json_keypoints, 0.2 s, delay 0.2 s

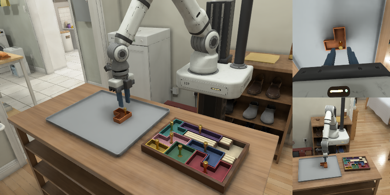R 523 -174 940, 0 1 -100, -100 5 0, 32. Base. Camera 1131 409 1378, -71 -54 -45, -58 81 -6
{"arm": {"points": [523.8, -174.6, 1059.8, 549.5, -175.3, 939.6, 497.1, -172.7, 939.9]}, "base": [0.0, 0.0, 0.000]}

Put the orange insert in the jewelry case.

{"arm": {"points": [525.0, -175.3, 1035.8, 550.8, -175.8, 915.7, 498.4, -173.7, 915.9]}}
